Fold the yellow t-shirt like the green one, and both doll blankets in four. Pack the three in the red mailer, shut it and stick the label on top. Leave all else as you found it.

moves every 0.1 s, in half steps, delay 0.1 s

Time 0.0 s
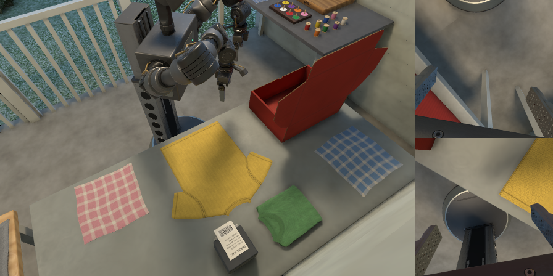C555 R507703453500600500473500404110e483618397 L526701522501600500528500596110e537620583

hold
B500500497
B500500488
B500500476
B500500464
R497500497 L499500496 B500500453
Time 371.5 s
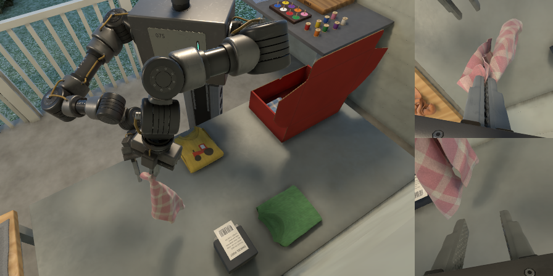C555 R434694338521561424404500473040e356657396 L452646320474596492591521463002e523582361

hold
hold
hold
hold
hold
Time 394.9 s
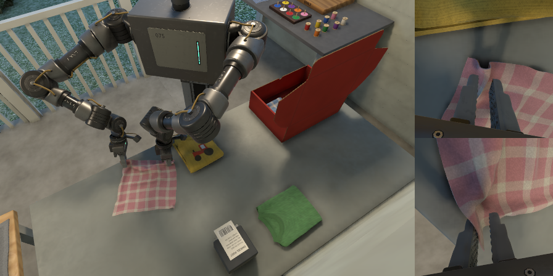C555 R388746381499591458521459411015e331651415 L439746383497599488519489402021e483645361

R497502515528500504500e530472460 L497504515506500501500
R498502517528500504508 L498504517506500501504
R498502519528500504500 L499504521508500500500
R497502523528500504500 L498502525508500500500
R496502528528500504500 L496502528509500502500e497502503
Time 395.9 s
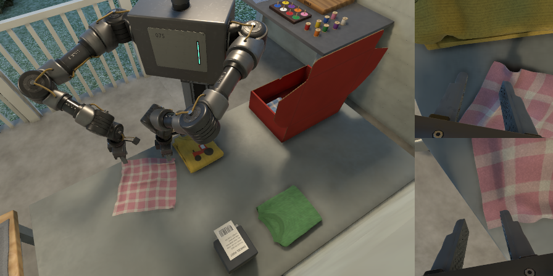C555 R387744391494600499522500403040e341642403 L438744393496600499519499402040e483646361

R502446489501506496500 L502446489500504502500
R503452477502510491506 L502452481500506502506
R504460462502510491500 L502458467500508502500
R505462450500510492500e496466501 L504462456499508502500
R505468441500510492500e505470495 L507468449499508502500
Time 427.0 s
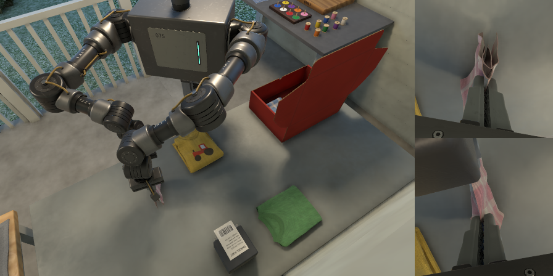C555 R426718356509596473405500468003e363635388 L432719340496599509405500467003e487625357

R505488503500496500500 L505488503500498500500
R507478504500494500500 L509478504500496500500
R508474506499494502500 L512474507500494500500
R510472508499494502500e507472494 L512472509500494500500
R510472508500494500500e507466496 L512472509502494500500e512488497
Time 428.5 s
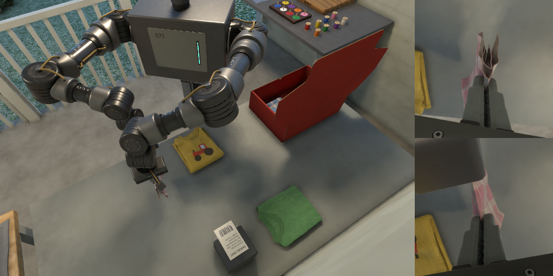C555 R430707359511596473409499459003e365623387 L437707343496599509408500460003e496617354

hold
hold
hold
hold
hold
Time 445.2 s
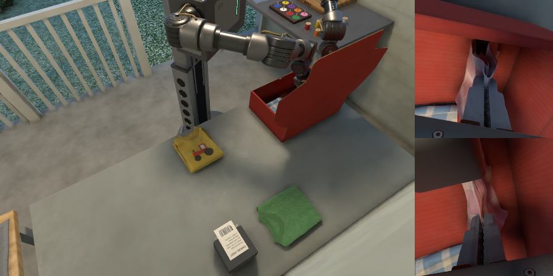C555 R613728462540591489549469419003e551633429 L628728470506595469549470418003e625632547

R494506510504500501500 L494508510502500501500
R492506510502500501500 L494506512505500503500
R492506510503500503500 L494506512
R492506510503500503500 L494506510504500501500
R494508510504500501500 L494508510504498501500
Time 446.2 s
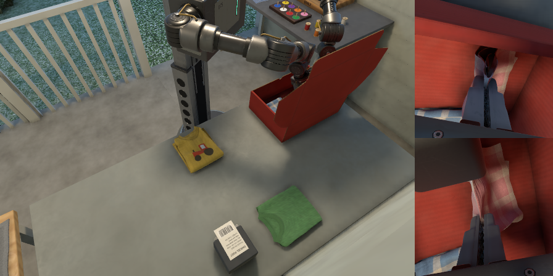C555 R610731467536593495550476417003e551636429 L625731475503597474550476417003e625633547

R492508510504500501500 L494508510504500501500
R494506510504500501500 L494506510504500501500
R494506510505500503500 L494508510505500503500
R494508510505500503500 L494508510
R494508510505500503500 L494508510505500503500
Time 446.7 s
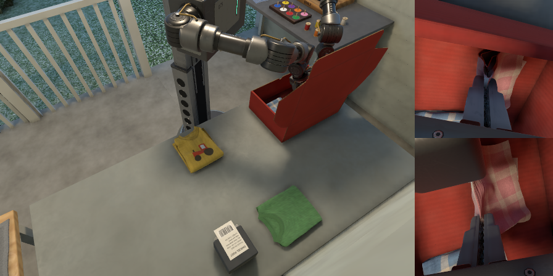C555 R609733469535594498550480416003e551638429 L624733478501597478550480416003e624633546

R494508510505500503500 L494506510505500503500
R494508510505500503500 L494506510505500503500
R494508508505500503500 L494508510505500503500
R494508508505500503500 L494508510505500503500
R494508510505500503500 L494508510505500503500
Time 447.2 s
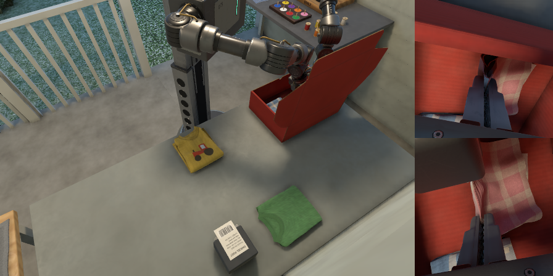C555 R607735471533594502551484415003e550640429 L622735480499598481551484415003e624634546

R492508510505500503500 L494508510507500503500
R492508510505500503500 L494508510507500503500
R494508510505500503500 L494508510505500503500
R494508510505500503500 L494508510505500503500
R494508510505500503500 L494508512505500503500
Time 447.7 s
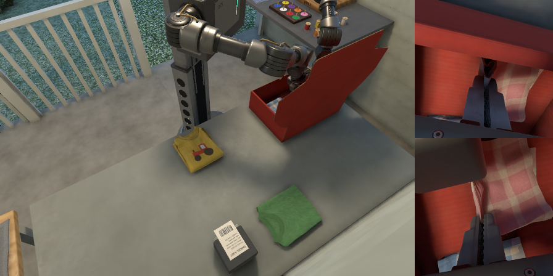C555 R606737474530595506551489415003e550642428 L621737482497599486551489415003e624635545

R494508510507500503500 L494508510507500503500
R494508510507500503500 L494508510507500503500
R494508508505500503500 L494508508507500503500
R494508508505500503500 L494508510505500503500
R494506510505500503500 L494508510505500503500
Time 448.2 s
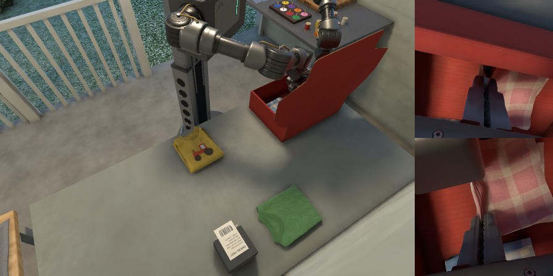C555 R604739476528595510551494414003e549644428 L619739485494599491551495414003e623636543

R494506512507500503500 L494508512505500503500
R494506512507500503500 L494506510507500504500
R494508510507500503500 L494506510507500504500
R494508510507500504500 L494506510507500503500
R492508510507500504500 L493508512507500503500
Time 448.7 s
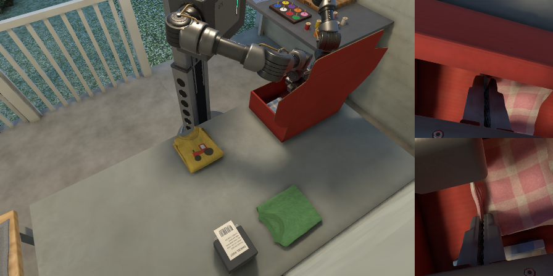C555 R603741479526595515551500414003e549646427 L618741487491600495551501414003e623637542

R492506510507500504500 L493508512507500504500
R494506510507500503500 L494508512507500504500
R494506510507500503500 L494506510507500504500
R494506510507500504500 L494506510507500504500
R494506510505500505500e501500504 L494506510507500503500
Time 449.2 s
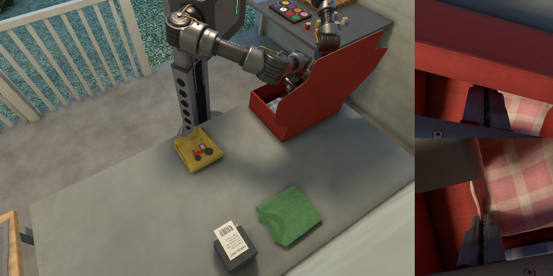C555 R601743481523595521551507414003e548649427 L617743490488599501551507414003e622638540

hold
hold
hold
hold
R498500500502500500504 L500498500502500501514
R498500500502500501508 L499498502502500501508
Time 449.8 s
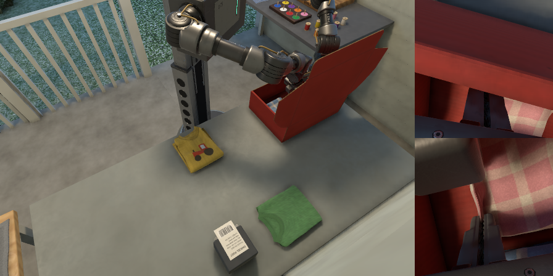C555 R601744482521595523551509414003e548649427 L616744491487599503551509414003e622639539

R497500503504500501500 L499498502503500503500
R497498505505498503507 L497500505505500503514
R496498507505498503500 L497498505505498503500
R496498507505500503508 L494498508505500505514
R494498510507500503500 L494496510507500504500
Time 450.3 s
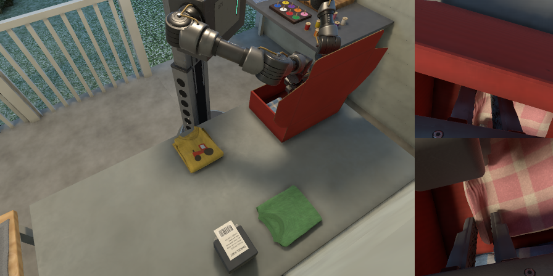C555 R600744483519595526551513415018e548649426 L616744492485599506551513415019e621639538

R493494514509500504505 L493494512510500506505
R493482514507500504500 L493482512509500504500
R494464510 L494464510
R497438503498500499500 L495438505498500499500
R498418499493500496503 L498418499491500496503e518438535
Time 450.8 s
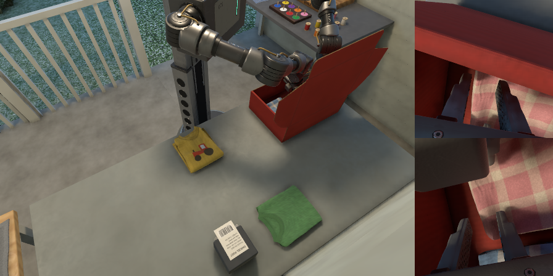C555 R599740486517594531550519416031e547649425 L614740494481597512550520416031e621637536

R497408495488500493500 L496408493488500493500e513428536
R494408491486498493500 L493408489488500493500
R493420489488496494500e503430495 L491420490488502494500
R491434488488490494504e501436494 L492434492489504496504
R487450487491480496500e496448491 L491450496491510496500
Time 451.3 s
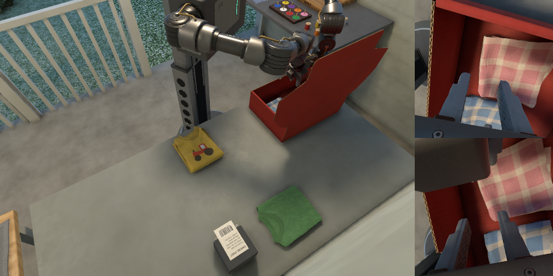C555 R598719484521595523552509415034e548633422 L613719493487599503551510414034e624621545

R482458486493470496500e490456484 L488458503493514497500
R477462483493464497500 L485462508493518497500
R471466480493462497504 L482464510493518497504
R468466479493462496500 L479468515493518497500
R466470477493462496500 L480470519493516497500
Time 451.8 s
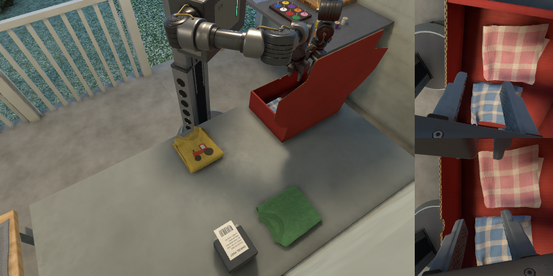C555 R593708480520596521571501430042e546621418 L610708494490599498541502409042e624614551

R464474476493462497500 L478474520493516497500
R465478475493466497500 L479476517494516499500
R476486485496478499500 L486486511496512499500
R490494494498490499505 L495494505498504500505
R500500500500498500500
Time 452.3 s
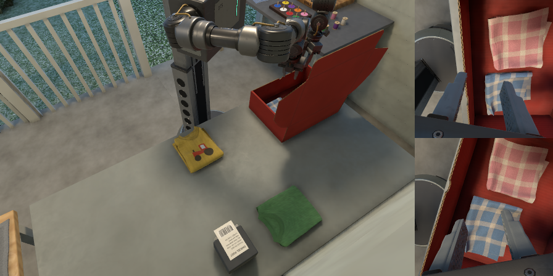C555 R585702475517596521588495453042e541614412 L605702498491599493528496404042e625610558

hold
R500500500500500502497
R498500500500500500500
hold
L498500500500500500503
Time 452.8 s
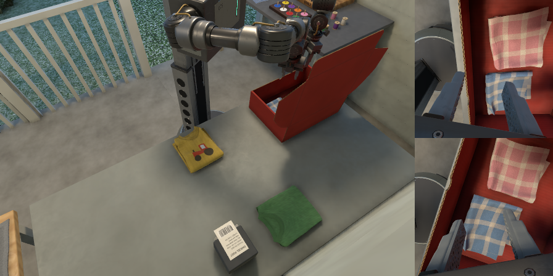C555 R585702475516596521589495454044e541614412 L605702498491599493528496404047e625610558

L500500500
L500500500500500500496
R498498499500498500500 L498498500500502500497
R485492489498486499505 L491492506498508499500
R473486480495472497500 L484486512495514497505
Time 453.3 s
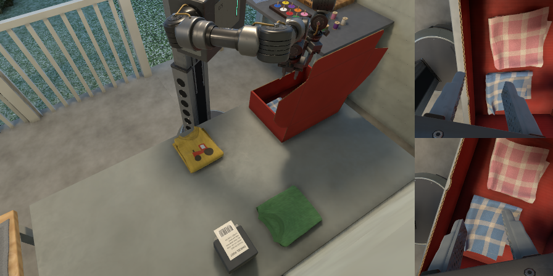C555 R585702475517596521589495455044e541614412 L605702498491599493528496404044e625610558

R465484475493464497500 L480482513493516497500
R464484476493464496500 L480484511493516497500
R467486475493464496500 L483488506493516497500
R470490476493462496500 L486490501495516497500
R472492478495462495500 L487490497498514499500
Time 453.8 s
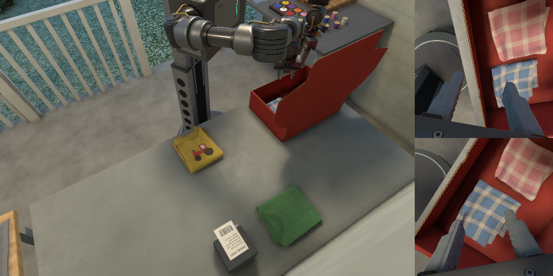C555 R577699469514597521598490481049e536610407 L601699501492599489515491402049e625608562

R473492480495464495503 L486492495498512499504
R474492477495464495500e480478484 L485492495498512499500
R475492479493462496504e483478488 L485492495498514499500
R475492479493464496500e482482486 L485492495498512500500
R475492479495464495500e480486484 L485492495498512500500
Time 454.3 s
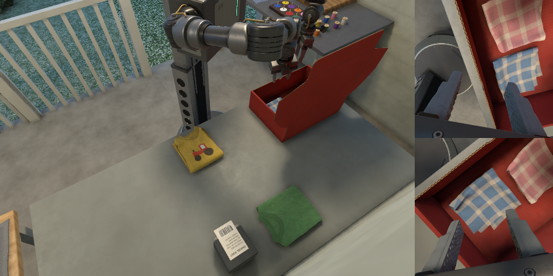C555 R571697464512597520598485514053e531605402 L597697500492599488503488401053e624606562

R476492477495464495500 L485492495498512500500
R477494479495462495500 L484494493498514499500
R475494479495462495505 L484494493498512499500
R475494479495464495503 L482494494498512499504
R477494479494464493500 L482494492498512499500
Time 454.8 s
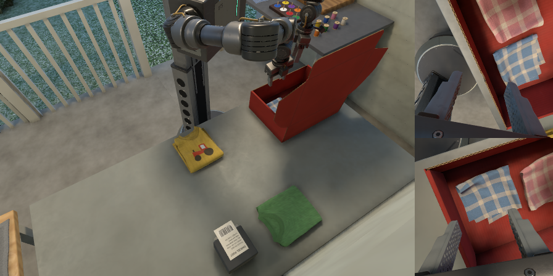C555 R565695458510598519588482545058e527602398 L594695498492599487493486401053e624605560

R479496478492462494500 L482496492500512498500
R479496478493462496500 L482496492500512500500
R479496478495464495500 L482496492498514500500
R479496480495464495500 L481496490498514499500
R479498480495464495503 L481498490498512499506
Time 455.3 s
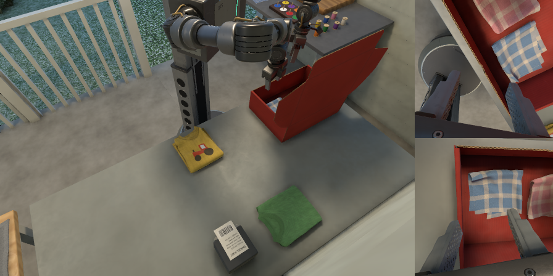C555 R559694453510598517568481571056e522600395 L589694496491599487482485403057e623604557

R479498480495464495500e482488492 L481498490498512499500
R480498478495464495500 L481498490498512500500
R484498483495470495500 L484498491498510500497
R489500488495478497500 L488498493498508500500
R494500493498488499500 L493500497
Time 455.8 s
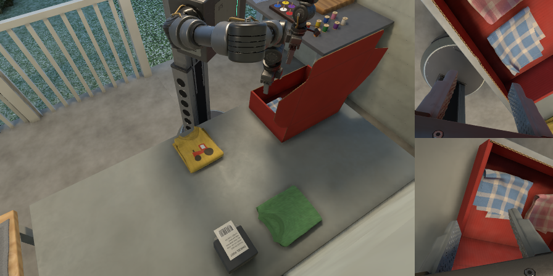C555 R554693448509598515543482588059e517598392 L585693494490599486472484405063e622604553

hold
hold
hold
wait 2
B499500498
B498500490
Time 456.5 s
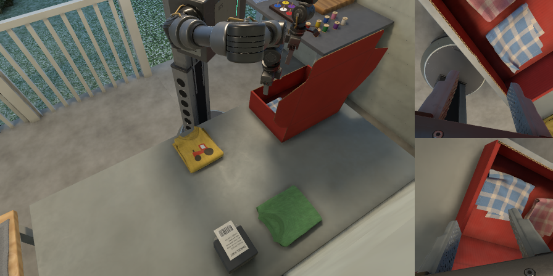C555 R554693447509599514538483591059e516598391 L584693494490598486470483406060e622604552

B496500478
L498498499 B493500466
R495500497 B490500455
L495498497 B488501445
B487501437
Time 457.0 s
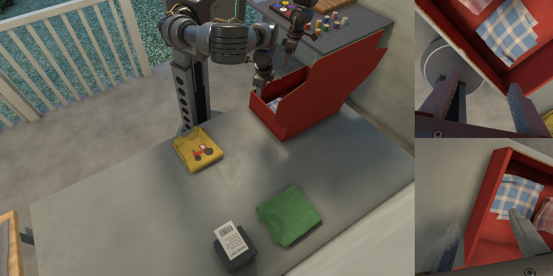C555 R544693443510599514546483587059e502598390 L579693486488598487462483409060e622604541

L498500499 B485501431
B484501426
B483501422
L498498500500500498500 B483501419
B482501419
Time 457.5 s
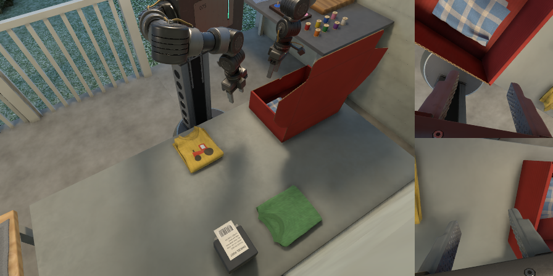C555 R515694435513599511567483572059e460598395 L559693468485598490440483422060e615604510

R498500500 B483501421
B484501425
B485501430
B486501435
B488501444
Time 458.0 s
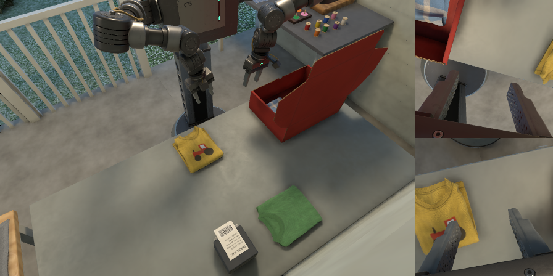C555 R481694435516599506585483551059e417598412 L532693455484599494420484442060e598604479

L502500501 B490501454
B492500465
R504500501 B495500476
B497500488
R506500499
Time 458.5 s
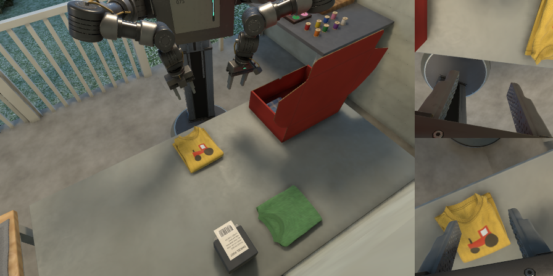C555 R463693440517598504591483537059e397598427 L517693451484599497412484455060e585604465

hold
L502500501
hold
hold
R497500497 L498500499
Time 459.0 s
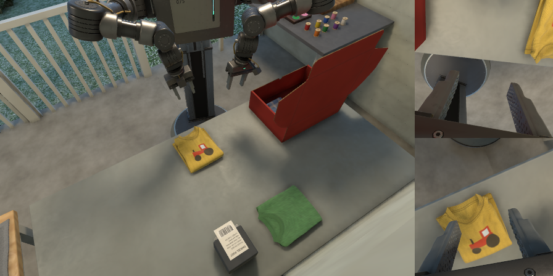C555 R463694440517599504592483536059e396598428 L517693451483599497412484456060e585604465

R493500477500498500500 L490500482
R483502453502498500500 L479502464498500500500
R472508422503496497500 L466508440497498503500
R463516404503494495505 L454516426497498503504
R464524398503492495500 L451524421495498503500
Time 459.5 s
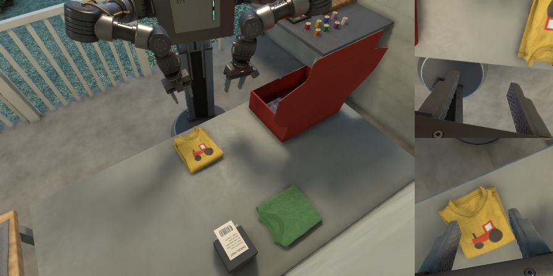C555 R460694432517598505591482538059e391600428 L513694445483598496412482455060e581605462

R465532401503492497500e483526496 L454530425495498503500
R471536412501492498500e497522495 L460538433495496503500
R478540421501494498500 L461542439495496503500
R481546428501494498500 L462546443495498503500
R483548434501494498500 L461550447494498501500
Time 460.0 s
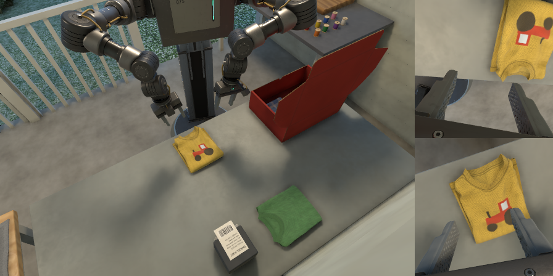C555 R452702408520598509588478543064e387607427 L502702427480598492414479454064e569613454

R487552444501494498500 L463554455494498501500
R491558451501496498503 L464560461494498501503e459544483
R496572458 L470572468e459550485
R498582464500500500494 L473582473e458556485
R498576474498500500500 L479576478500500500495
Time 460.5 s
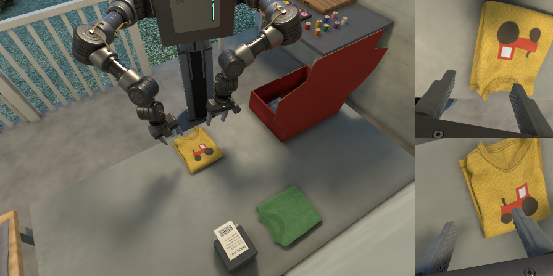C555 R449716394521597512585475546067e393618423 L493716416479597489415476454067e558624449

R498558484 L484560485
R501532494e503530497 L493534496
L498510500
R500500502
hold
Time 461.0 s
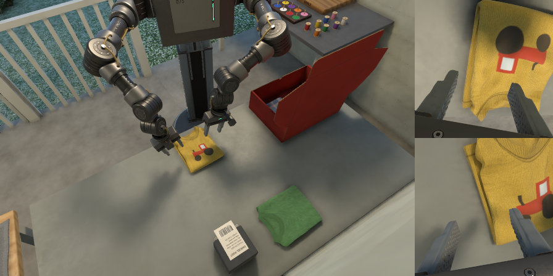C555 R449729391521597512585476546061e397628422 L489729413479597489414476454062e552633448

R500500500
hold
hold
hold
hold
hold
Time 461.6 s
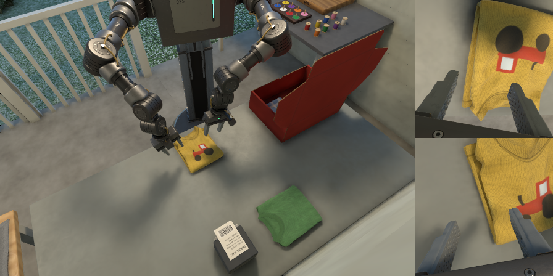C555 R449728391521597511585476546061e397628422 L489728413479597489415476454062e552633448

R504510501 L498510500
R507522504499500502500 L498524500500500498503
R512538507499500504500 L498538500501500496500
R516548507497500505503 L500546498503500495500
R518554508497500505500 L498554499503500495495
R516552509497500505500 L498554499503500495500
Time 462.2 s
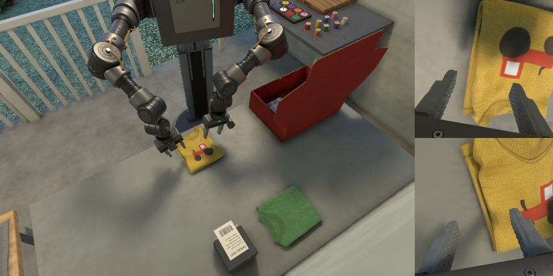C555 R451735392519598511586478546061e400632421 L489735412481598490414478454065e549638448

R514542507497500505500 L498542499501500496500
R510532508497500505496 L500530500501500496500
R505516505 L500516502
L500506502
R500500500500500500506
